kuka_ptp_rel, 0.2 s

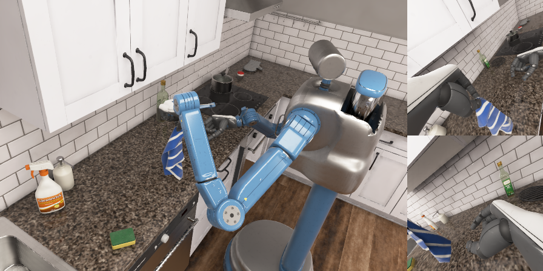R joints 19 20 -52 134 1 -63 103, 541 164 1086, 16 89 -42, 98 -18 0, 18, tips 21 39 177, 30 95 178, 1 61 105, -16 57 94, -31 56 85. L joints 19 62 20 122 93 -90 -1, 560 432 1272, 9 -17 -98, -81 56 -18, 0, tips 21 -57 175, 23 -77 177, 9 -64 89, -15 -61 80, -31 -59 73. Torso joints 462. Camera -61 1424 2037, 36 -74 -56, -86 -50 11

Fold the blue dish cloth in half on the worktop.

R: GRIP(18.5)
